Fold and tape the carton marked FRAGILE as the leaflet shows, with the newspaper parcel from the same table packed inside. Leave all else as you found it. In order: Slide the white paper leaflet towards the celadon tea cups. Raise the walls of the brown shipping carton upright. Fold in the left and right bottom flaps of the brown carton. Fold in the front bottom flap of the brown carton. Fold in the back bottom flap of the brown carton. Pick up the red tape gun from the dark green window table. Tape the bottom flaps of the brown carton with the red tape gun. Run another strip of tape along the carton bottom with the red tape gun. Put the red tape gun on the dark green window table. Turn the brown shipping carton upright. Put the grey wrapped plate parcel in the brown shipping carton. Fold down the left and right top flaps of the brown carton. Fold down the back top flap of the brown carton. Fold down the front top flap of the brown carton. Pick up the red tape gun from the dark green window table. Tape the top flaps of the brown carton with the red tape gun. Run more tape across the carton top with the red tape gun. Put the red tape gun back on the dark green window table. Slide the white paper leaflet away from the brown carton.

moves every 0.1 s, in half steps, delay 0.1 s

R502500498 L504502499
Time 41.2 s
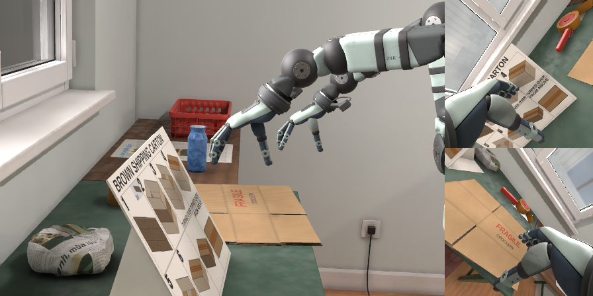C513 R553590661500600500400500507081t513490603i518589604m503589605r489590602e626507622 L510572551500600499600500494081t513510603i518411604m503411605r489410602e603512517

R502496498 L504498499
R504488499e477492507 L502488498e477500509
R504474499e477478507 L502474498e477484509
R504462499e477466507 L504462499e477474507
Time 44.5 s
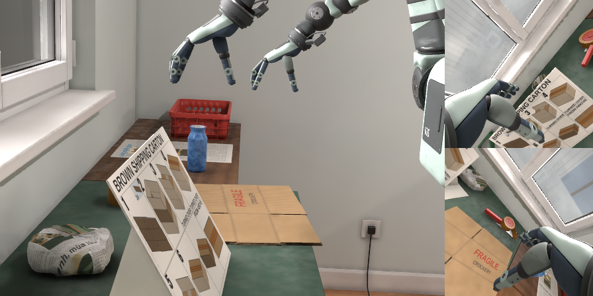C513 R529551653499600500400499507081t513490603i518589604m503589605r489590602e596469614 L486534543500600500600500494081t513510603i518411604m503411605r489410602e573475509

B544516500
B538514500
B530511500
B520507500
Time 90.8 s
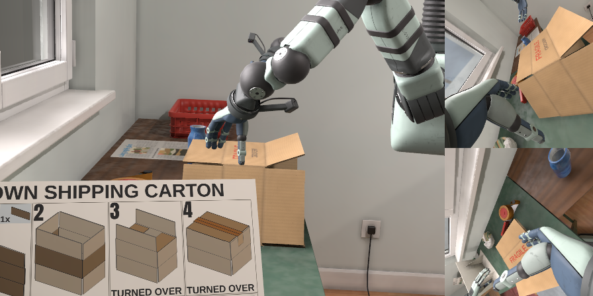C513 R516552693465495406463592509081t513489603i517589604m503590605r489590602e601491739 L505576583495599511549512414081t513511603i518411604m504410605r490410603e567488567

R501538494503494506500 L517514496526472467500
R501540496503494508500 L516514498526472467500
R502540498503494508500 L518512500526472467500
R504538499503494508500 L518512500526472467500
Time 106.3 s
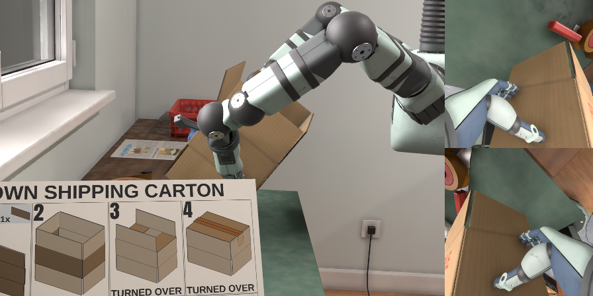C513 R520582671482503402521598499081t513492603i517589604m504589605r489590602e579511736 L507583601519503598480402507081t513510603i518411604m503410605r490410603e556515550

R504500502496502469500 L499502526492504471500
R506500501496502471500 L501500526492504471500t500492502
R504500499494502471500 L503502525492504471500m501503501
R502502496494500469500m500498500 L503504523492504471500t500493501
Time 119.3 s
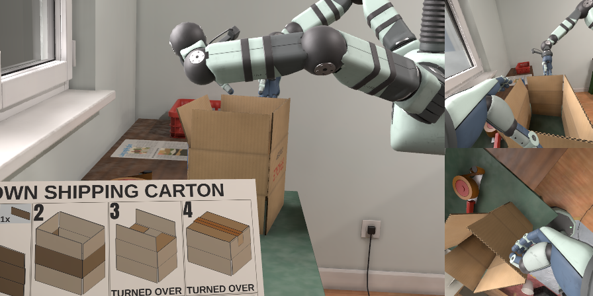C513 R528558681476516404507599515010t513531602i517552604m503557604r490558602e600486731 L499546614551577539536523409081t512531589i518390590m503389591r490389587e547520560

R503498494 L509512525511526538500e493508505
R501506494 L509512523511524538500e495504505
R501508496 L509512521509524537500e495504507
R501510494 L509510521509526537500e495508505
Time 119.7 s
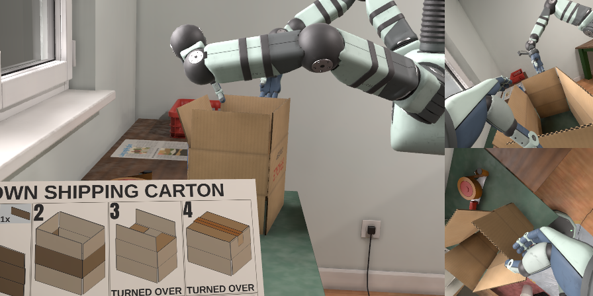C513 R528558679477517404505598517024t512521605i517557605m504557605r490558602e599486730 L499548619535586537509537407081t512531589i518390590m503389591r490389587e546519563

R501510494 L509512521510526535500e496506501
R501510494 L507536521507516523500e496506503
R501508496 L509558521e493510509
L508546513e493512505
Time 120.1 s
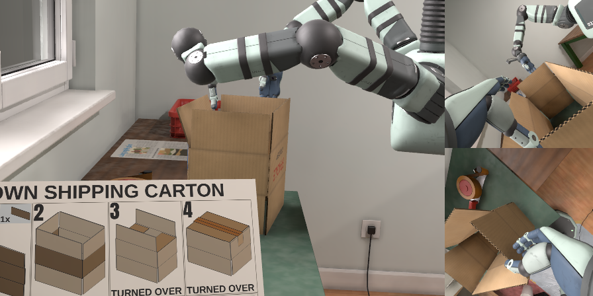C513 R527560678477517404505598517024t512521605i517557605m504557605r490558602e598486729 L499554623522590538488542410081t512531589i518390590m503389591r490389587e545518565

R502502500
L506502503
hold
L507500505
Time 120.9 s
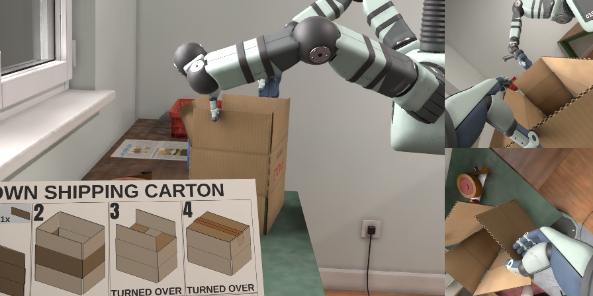C513 R526560674477519405504598518024t512521605i517557605m504557605r490558602e596485725 L500558627522590538488541410081t512531589i518390590m503389591r490389587e545514569

R492506453517500496500 L518508547494500503500
R492512451519500494500 L520514549494502503500
R492520451521500495500 L518524549492502501500
R492526453521500497500i501502501 L514534546492500501500
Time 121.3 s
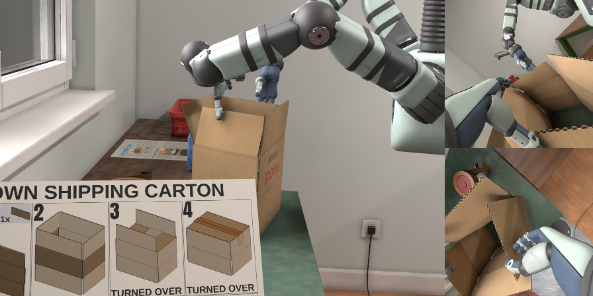C513 R524562664478533408508595532023t512521605i517556605m504557605r490558602e593483713 L503561636521592533486536408081t513531589i518390590m503389591r490389587e546508577

R495534461521500495500 L513544538494500503500
R496538469521500495500 L512550530494502503500
R497542479519500494500i500505501 L509554521494502501500
R498542488517498494500i500507502 L508556515494500499500
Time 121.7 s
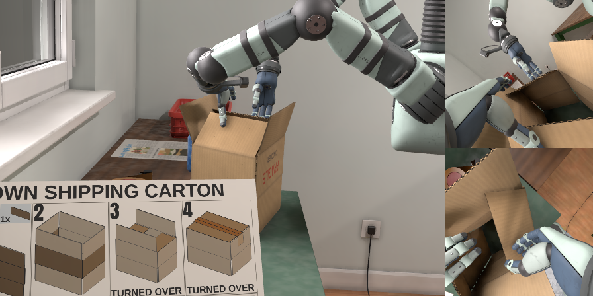C513 R523569657479547415511588546021t512521605i518553604m504556605r490558602e589484701 L505568643519595526485529405081t515532588i518390590m503389591r490389587e545506585

R501538496513498496500i500510503m500504502 L507552511492502499500t497499502
R501534504509500495500i500515504m500509503 L503548506488502500500t496499502
R508516531i500519504m499513504 L503544504488502502500t495498502
R517494559i500523505m499517506 L504546502488502500500t493498502
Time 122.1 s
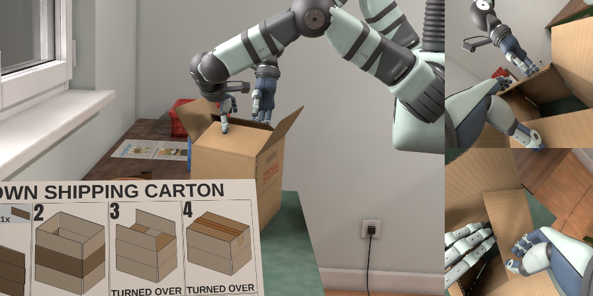C513 R523573658480555419512583554013t512521605i517545602m504547602r490556602e589484699 L506574644516598514483517403081t517532588i518390590m503389591r490389587e546504593

R522454565500500500500i501523504m499514504 L505546505492502499500t492498502
R528420562i501510501m500502501 L506550503492500499500t492498502m499504503
R529408556i500495499m500496499 L508548501492500499500t494498502m497506504
R524414547500498500500t500498500i500505499m501497498r500506500e555476513 L508550499492500497500t495498502m497508505
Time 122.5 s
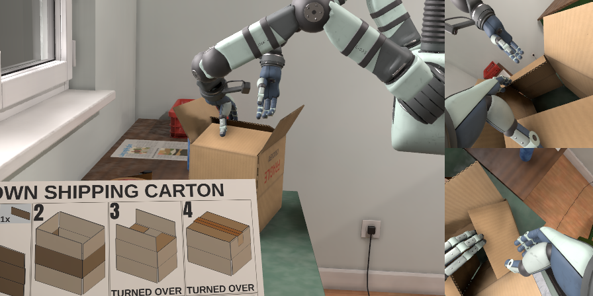C513 R528561671480556419513583554032t513521605i518568607m503562607r490558602e601477706 L506578645513599504481507402081t511532588i519388588m506384587r489391589e547502598

R515446526509486505500t501506498i500504499m500497498r500505500 L504546499495500495500t498498502i498503503m496510506r501496498
R510482501523472513500t500498500i500495499m500501499r500501500 Li498504503m496511507r501495496
R508500487528464516500t500497500r500499500 Lt503498503i497505504m495512508r501493495
R508502485528464516500 Lt504498503m495514509r501492494
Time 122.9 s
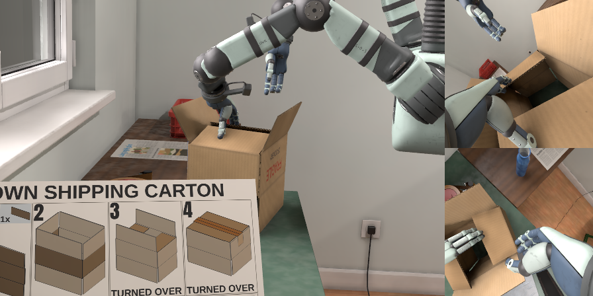C513 R532551675487563424499577564028t513522604i518566606m503559605r490562602e608474698 L506579645512599501479504402081t507531588i519387588m506383586r489394591e547503599

R508502487528464518500e518498440 Lt505498503i497506504m495515509r501491494
R506502487528466518500e518494484 Lt506498503m494517510r501491493
R508502487528466516500t500499500e513494522 Lt507498503i497507505m494518510r501490492
R512500487528464516500e509496525 Lt507498503m494519511r501489492
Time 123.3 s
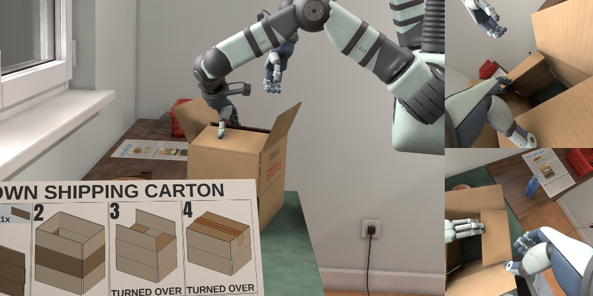C513 R534552672497577437472560575029t513519604i518561606m503560605r490561602e613472694 L506579645512599501479504402081t508531588i519388588m505384587r489394591e547503599

R512500485528464518500e504498513 Lt508498503i497507505m494520511r502488491
R510502485528464518500e502500502 Lt508498503i497507505m494521511r502487490
R510502485528464518500e499500496 Lt509498503i497507505m493522511r502486489
R510502485528464518500e499500492 Lt509498503i496508505m493523511r502485488
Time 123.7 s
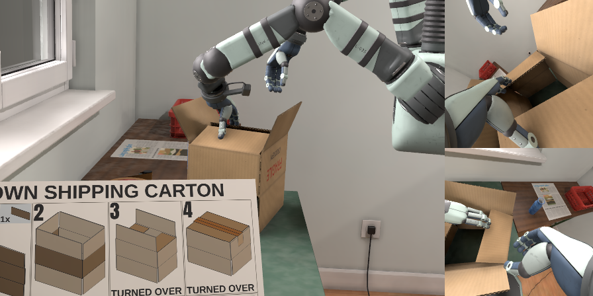C513 R537552669501589455444538573030t512518604i518561606m503560605r490561602e614472698 L506579645512599502478504402081t509531588i518389589m505384588r489394591e546503599

R512502485528464518500e497502490 Lt510498503m493525511r502484487
R512500483530464518500e498502488 Lt510498503m493526511r502483486
R510500483528466516500e496502485 Lt510498503m493527511r502482485
R508502483528466516500e496502483 Lt510498503i496508505m492528511
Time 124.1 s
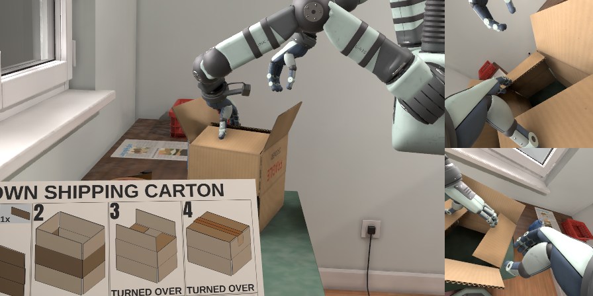C513 R540552666498597475422514561030t512518604i518561606m503560605r490561602e615472697 L506579645512599502478504403081t511532588i518389589m505384588r489394591e546503599

R510504483528464518500e496502481 Lt511497503i496509505m492529511r502481483
R512504485528464518500e498500484 Lm492530511r502480482
R512504487528464516500e496500481 Lm492531511r503479481
R512506485528466516500e496502481 Lm492532511r503479480
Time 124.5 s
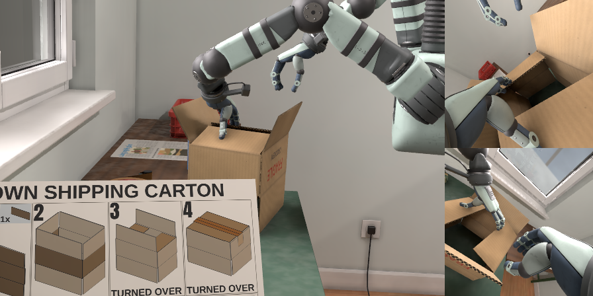C513 R542552663490599495408492538030t512518604i518561606m503560605r490561602e616471696 L506579645512599502477505403081t512532588i518389589m505384588r489394591e546503599

R507504491519476512500e496502483 L502534496497492496500i497509506m492533512r503478479
Lm492534512r503477478
Lt510497503m492534511r503477477
Li497510506
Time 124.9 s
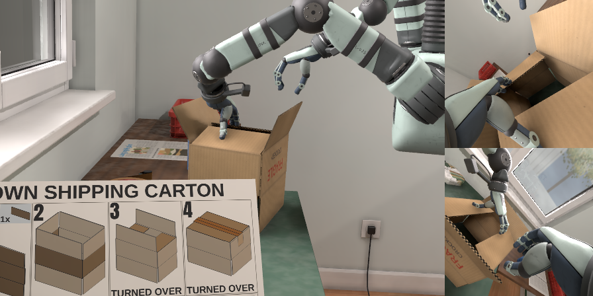C513 R543552662483598504404482523030t512518604i518561606m503560605r490561602e616471695 L506579645512599502477505403081t513532588i518389589m505384588r490393591e546503599

Lm492535511r502476476
Lt509496504r502476475
R498504502 L502534498m491535511r502476474
R498504504 Lr502476473
R498504504 Li497510506r502475472
Lr502475471
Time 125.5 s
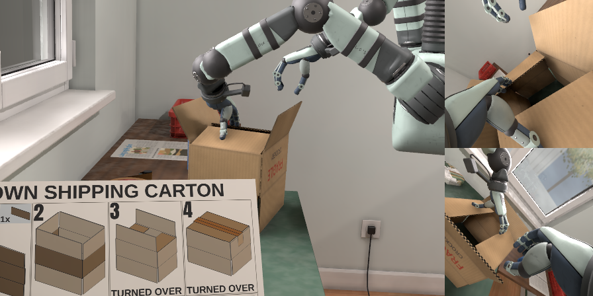C513 R543553662483598504404482523030t512518604i518561606m503560605r490561602e616471695 L506579645512599502477505403081t514532588i517390589m504385588r490393590e546503599

Li497510506m492535510
hold
Lt508495504
Li498507504r502482479
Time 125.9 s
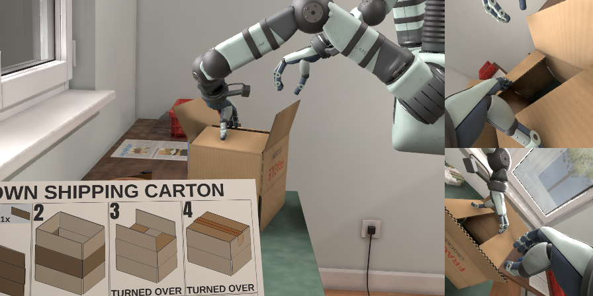C513 R542553662483598504404482523030t512518604i518561606m503560605r490561602e616472695 L506581645513599502478505402081t518532589i517394592m497412597r491371568e546504599

Lt502495504i499502501m502487498r499509513
R508500503 L506518499t500496504i498501501m506479497r498517521
R517502506502506502500e497502490 L506512501t499496504i498500500m507477494r498515518
R527504508501510504500e498502488 L504506502t498496504i498500500m502486494r499510509
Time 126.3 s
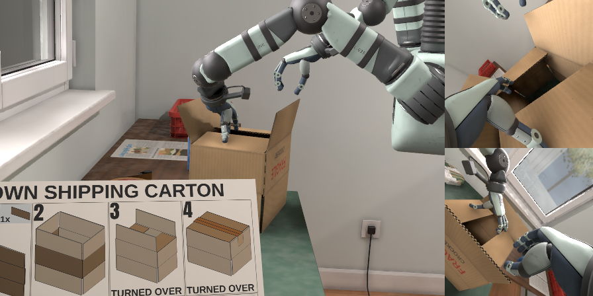C513 R544553662482598505405482525030t512518604i518561606m503560605r490561602e616471695 L506581644514599501479504402081t518531589i518394592m501398595r490384583e546504599

R531506508501510504500e498500486 L504500502t498496503i498499499m502492496r500505504
R527512508501508504500e488502486 L502498502t498496503i498498499m501496498
R515524506e467508488 Lt497497502m502497499
R505536505e451514488 L503504504t497497502i499499499
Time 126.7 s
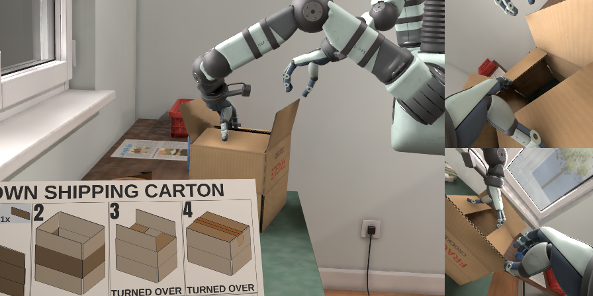C513 R549555663480598507407479530030t512518604i518561606m503560605r490561602e614472695 L506580644514599500480503402081t516531590i517391591m503390591r489388587e547503599

R502540502e443518487 Lt496497502i499499499m502498499
R500532502e447520489 Lt496497502
R493516505e460516495 L504506502m501498499
R487504508e470512500 Lt496497502i500499500
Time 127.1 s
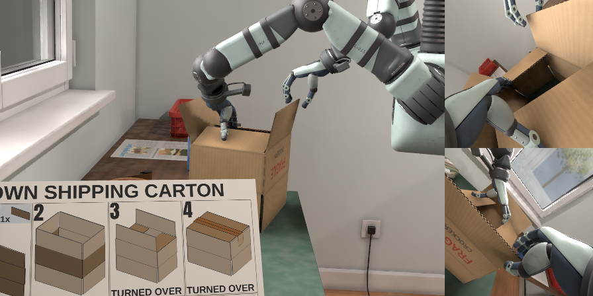C513 R548561663480598507407479530030t512518604i518561606m503560605r490561602e605475696 L506580644514599501481503402081t515531589i517390590m503389591r489389587e547502599

R485500508e473512505 Lt496497502
R487500508e475512503 Lt495497502
R489500507 Lt495498502
R491498505 Li501500500
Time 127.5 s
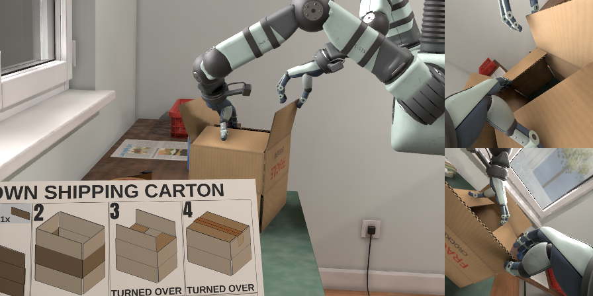C513 R544561664480598507407479530030t512517604i518561606m503560605r490561602e601477698 L506580644514599501481503402081t513530589i516390590m504389591r489389587e547502599

R491498505
R491500505 Li501500499
R491500505t501502500 Lt497498501i502500499
R491500505 Lt498498501i502500500
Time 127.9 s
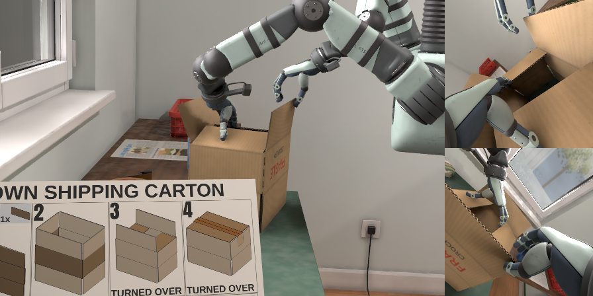C513 R542560665480598507407479530032t512516605i518561606m503560605r490561602e600477699 L506580644514599501481503402081t512531589i517389589m504389591r489389587e547502599

R491500507t501503500
R493500507t501504500
R495500505 Li502501501m501500500
Rt502506500 Lt500499502m500501500
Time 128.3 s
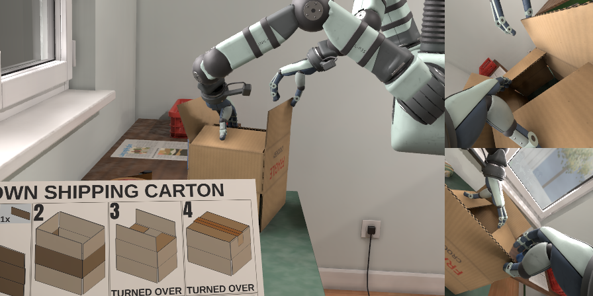C513 R540560666480598507407479530033t512515605i518561606m503560605r490561602e600477700 L506580645514599501481503402081t511531589i517389589m504389591r489389587e547502599

Rt502506499 Lt500499501
Rt502507499 Lt501499501
Rt502507499
Rt502507499
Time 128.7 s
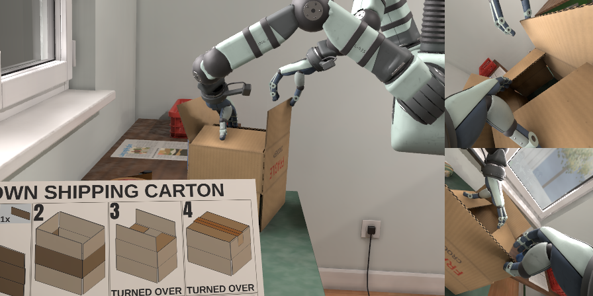C513 R540560666480598507407479530032t512516605i518561606m503560605r490561602e600478700 L506580645514599501481503402081t511531589i517389589m504390591r489389587e547502599

R502496500 Lt501499501i502502501
R502480500
R504464502t502506499 Lt501499501
R506458501 Lt501499501i501502502
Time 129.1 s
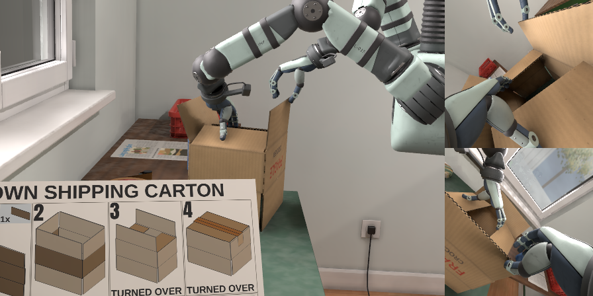C513 R540556666480598507407479530027t513521604i518561606m503560605r490561602e602476701 L506580645514599501481503402081t512531589i519389589m504390591r489389587e547502599

R506468503494506497500t500501500i500497500m500498500r500497500 Lt501499501
R499484510483520492500t499502500i500496499m500499500 Li500502502
R494496517473532487500t499497501i500499500r500499500
R491500521470536484500t499499500i500499500r500499500 Li499503502
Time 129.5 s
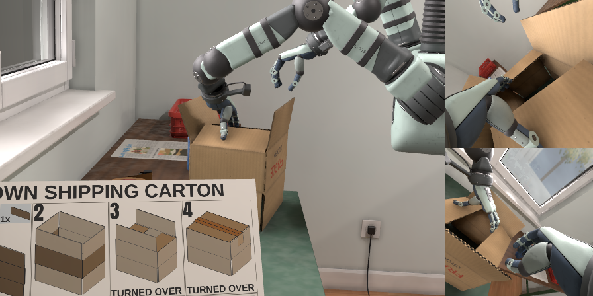C513 R540551667486599498411488544023t513523604i518557605m503559605r490559602e604476705 L506580645514599500481503402081t513531589i520389589m504390591r489389587e547502599

R491500521470536484500t500498500m500499500
R494500519470536484500m500498500 Li498503502
R494502519470536486500
R493502521468536486500 Lt499499501i498503502
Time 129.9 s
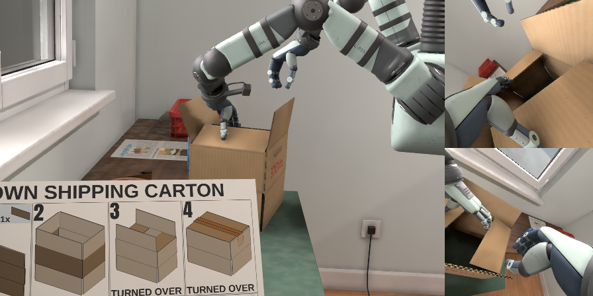C513 R538551670494597477426511567024t513521604i518557605m503558605r490558602e600479712 L506580645514599500480503402081t514531589i519390589m504390591r489389587e547502599

R493502521468536484500 Li498503502
R495502522470536484500e475522525 Li498502502
R495502520470536484500
R495502520470534484500
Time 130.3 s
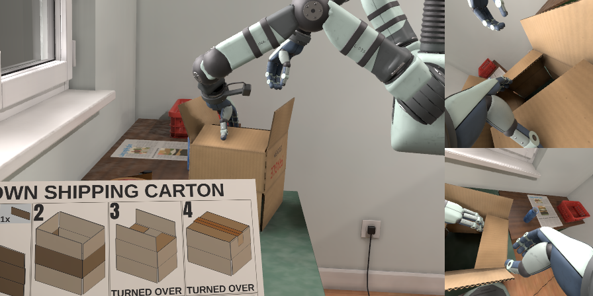C513 R537551673496590456450536578024t513521604i518557605m503557605r490558602e597483721 L506580645514599500480503402081t513531589i518390590m504390591r489389587e547502599

R495504522470534486500 Lt499499501i498502501
R495504522470536486500
R497504522470536484500
R497504522470536484500 Lt498499501
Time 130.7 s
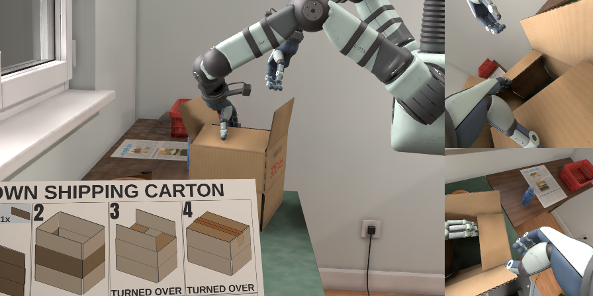C513 R535551677492578438477559577024t513521604i518557605m503557605r490558602e595488729 L506580645514599500480503402081t513531589i517390590m504390591r489389587e547502599

R497504522470536484500
R495502520470536484500
R496502518470536486500
R498504516470534486500
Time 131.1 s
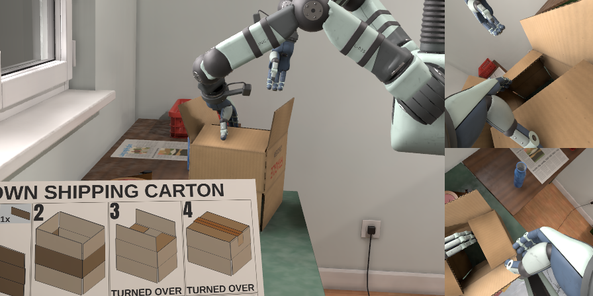C513 R533551680481564425504577564024t513521604i518557605m503557605r490558602e595495739 L506580645514599500480503402081t513531589i517390590m504390591r489389587e547502599

R495516507473528487500
R482546482487516492500
R473570460 Li500502501
R472580450
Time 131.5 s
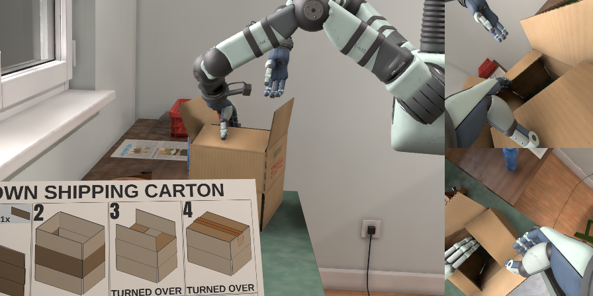C513 R529559676475556421518583553024t513521604i518557605m503557605r490558602e590502741 L506580645514599500481503402081t513531589i517390590m504390591r489389587e547502599

R477570457
R487546472498500502500
R494528483
R498522484 Li500502502
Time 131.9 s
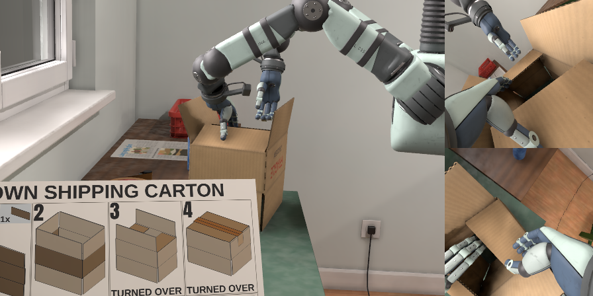C513 R526570669474555421517583553024t513521604i518557605m503557605r490558602e583507737 L506580645514599500481503402081t513531589i517390589m504390591r489389587e547502599

R498522484
R496524483
R496520487 L504504502
R499512494m500502501 L505498505500506500500
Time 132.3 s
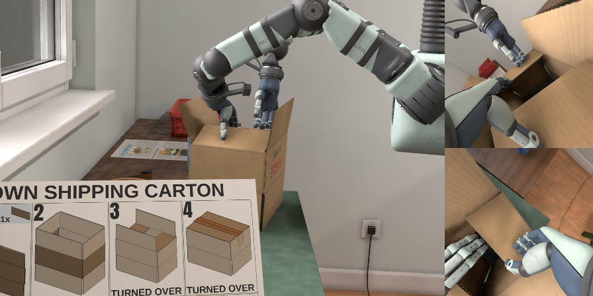C513 R524574665474556421517583553022t513521604i518557605m503554604r490558602e580508735 L506580645514599500481503402081t513531589i517391591m504390591r489389587e547502599

L507492507502510500500i501499499
Rm500506502 L507490509502512498500
L507492511500510498500
Rm500508502 L504496517i500499499
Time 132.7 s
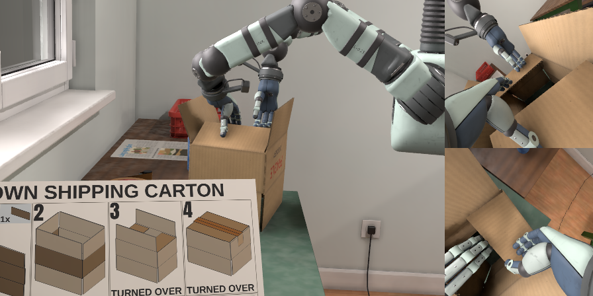C513 R524575665474556421518583553022t513521604i518557605m503553604r490558602e579508735 L507578646514599499474503404081t512531589i518391590m504390591r490389587e546503599

L503498523500502500500
Rm500509503 L501502524
Rm500510503 L501502524498500502500
L501502522
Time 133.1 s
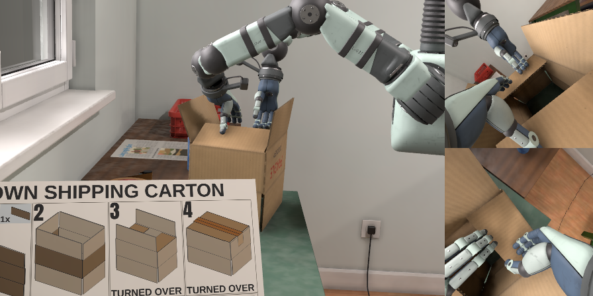C513 R524574665474556421518583553022t513521604i518557605m503554604r490558602e579508735 L507577650514599498473502404081t512531589i518390589m504390591r490389587e546504602

Rm500510503 L500500518t499499500
Rm500511502 L501502510
hold
Rm500512502
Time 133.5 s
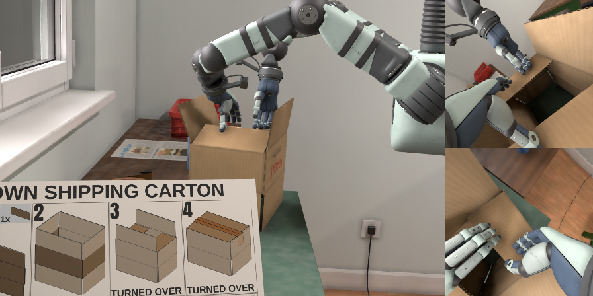C513 R524574665474556421517583553023t513521604i518557605m504556605r490558602e579508735 L507577652513599497473501404081t512531588i518390589m504390591r490389587e546504603

hold
R503504506
R505494521500496500500m500512502
R508486535m500512502
R509480543500496500500e512498516 Lt499499502
R512468546500494500500m500505501
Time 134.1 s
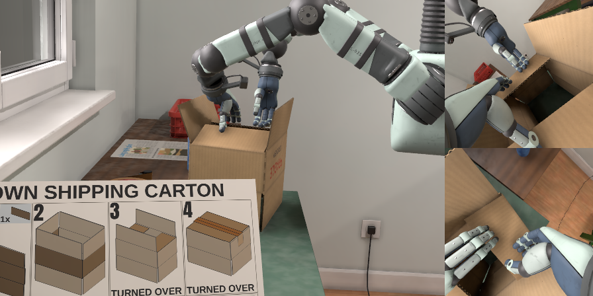C513 R525572669476556421517583554028t513521604i518557605m503565607r490558602e582507738 L507577652513599498473501404081t512531588i518390589m504389590r490389587e546504603

R520440549m500494499
R530418552m500491498 Lt499499501m499500501
R533414555m500492498
R529428542504494502500t500497500i500503500m500499499r500503500 Lm499501501
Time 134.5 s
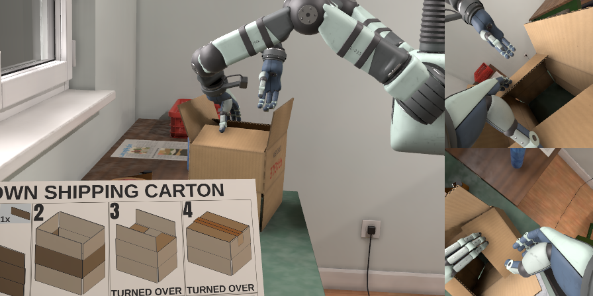C513 R529558680477556420515583554025t513521604i518557605m503561606r490558602e593501743 L507577652513599498473502404081t513531589i518390589m504388590r490389587e546504603

R521464513515480510500m500501500
R513492490526470515500
R511502479530464516500 L502504500
R512502481530464516500 Lm499502501
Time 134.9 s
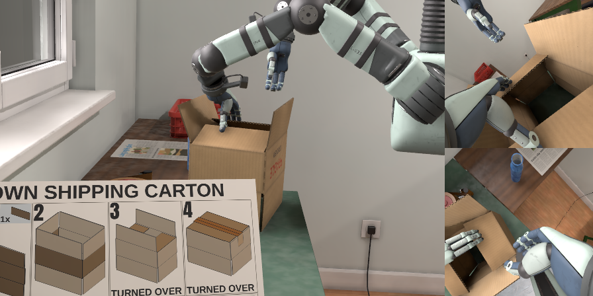C513 R533551682485565425499575566029t513518604i518560605m503560605r490561602e596493738 L507577653513599498473502404081t513531589i518390589m503388590r490388587e546504603

R514502484530464516500 L502504502498500500500
R514500482530464518500 Lt500499500m499502502
R515500480530464518500
R515500480530464516500 Lt499499500
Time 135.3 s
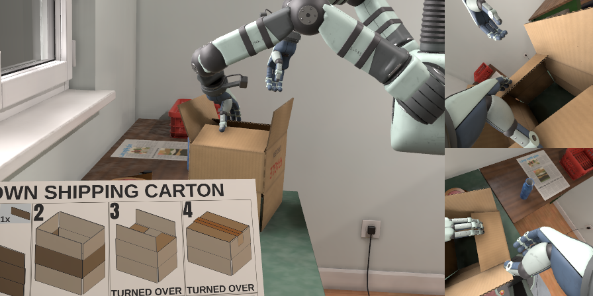C513 R536552678495579439470557577030t513518604i518560605m503560605r490561602e597487729 L507577653513599497473501404081t513531589i518390589m503389591r490389587e546504603

R515500480530466516500
R514502482530466516500 Lt499499501m499502501
R512502481528464518500e498484455
R513500479528464518500 Lt500499501
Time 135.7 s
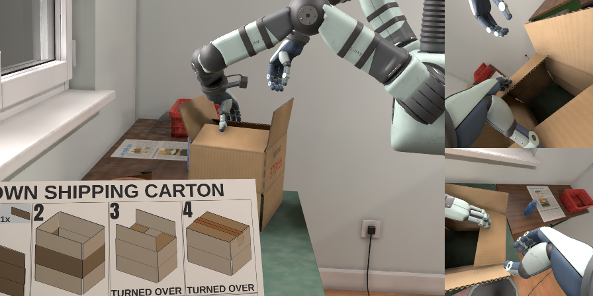C513 R539552674498591459444533576030t513518604i518560605m503560605r490561602e599482721 L507577653513599498473501404081t513531588i518390589m503389591r490389587e546504603

R515500480530464516500 Lm500502501
R517500480530464516500
R517502480528464516500 Lt500499501
R516504482528466518500 Lm499502501
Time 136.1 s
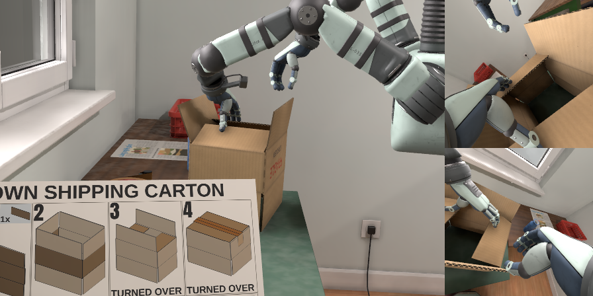C513 R541552670495598479422509562030t513518604i518560605m503560605r490561602e602478713 L507577653513599497473501404081t513531588i518390589m504389591r490389587e546504603

R516504482530466518500 Lt501499502
R517504480530464516500
R519504478530464516500 Lm499502501
R518510482524470515500 L504504501
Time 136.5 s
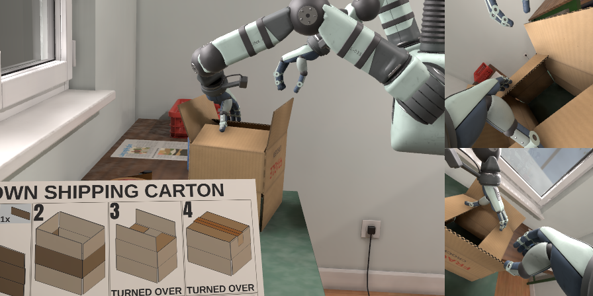C513 R544553666485599499408487538030t513518604i518560605m503560605r490561602e606475705 L507577653513599497473501404081t514531589i518390589m503389591r490389587e546504603

R511524491513484508500
R506536501e471510476
R503540504 Lt500499500
R501532504 Lm500503501
